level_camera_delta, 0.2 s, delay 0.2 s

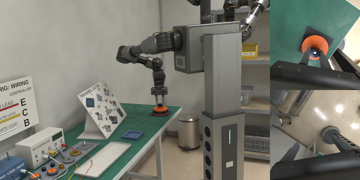R 723 187 2166, 0 100 0, 46 0 -89, 110. L 134 561 1858, 0 100 0, 98 0 -22, 30. Base. Camera 631, -2 23 97, 100 8 0

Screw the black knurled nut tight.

R500500500 L501503500500520500470 B500500500
